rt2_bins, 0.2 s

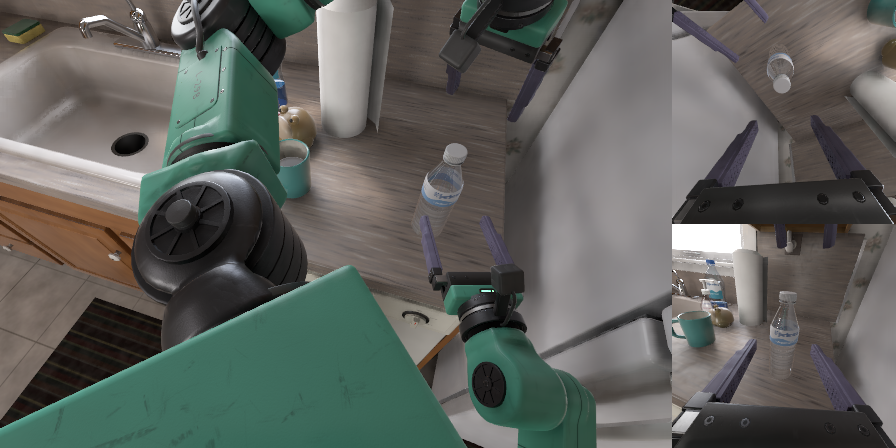R 371 227 138, 46 87 -17, 88 -47 0, 80. L 432 312 282, 34 17 -93, -39 92 2, 77. Camera 86 65 540, 26 50 -82, 89 -46 0

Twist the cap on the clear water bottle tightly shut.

1 128 128 128 128 128 128 1 128 128 128 128 128 128 8
